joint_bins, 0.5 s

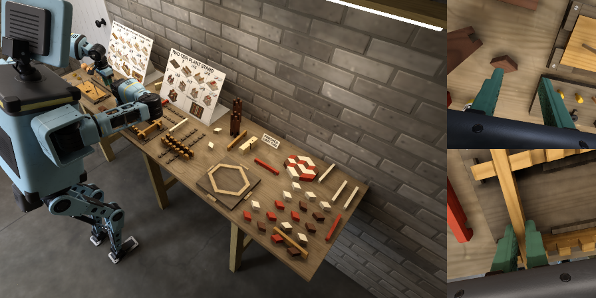R joints 101 13 -100 100 -99 80 -91, 406 6 37, 0 1 -100, -1 -100 -1, 11. L joints 123 49 -113 109 -85 76 57, 462 251 114, 0 0 -100, 0 100 0, 44. Torso joints 468. Base. Camera -152 -1156 1076, 51 44 -74, 65 -76 0

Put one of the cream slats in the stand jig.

135 129 134 131 136 134 128 51 128 128 128 128 128 128 128 103 128 128 128 128
